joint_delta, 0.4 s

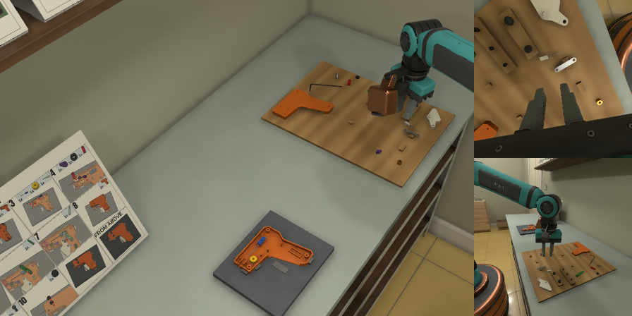R joints 19 3 105 1 73 -111, 639 -197 86, 0 1 -100, -100 -3 0, 23. Camera -65 717 1060, 60 -34 -73, -53 -85 -4

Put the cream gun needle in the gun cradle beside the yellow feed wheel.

R526527509493462434500
